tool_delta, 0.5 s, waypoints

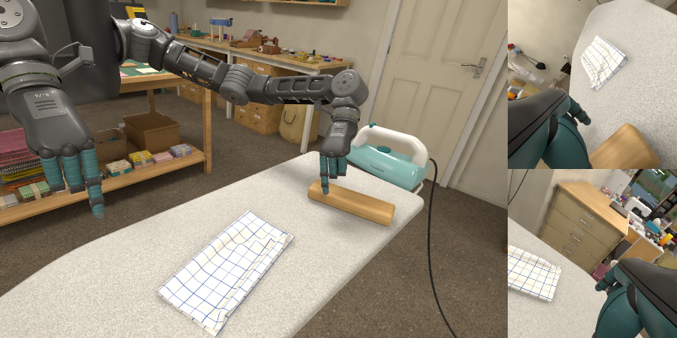R -222 237 336, 0 100 -1, 68 -1 -73, 71, tips 15 -12 123, 15 104 124, 6 43 74, -10 40 66. L 213 351 598, 19 97 -11, 51 0 86, 61, tips 15 5 124, 15 -98 126, 6 -44 74, -10 -40 66. Base. Camera 1296, 3 49 87, 100 -6 0

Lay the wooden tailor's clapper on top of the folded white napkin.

R500500500500500500499t500500500i500502500m500500500r500501500 L458509513500489501500t500500500i500500500m500500500r500500500 B500500500
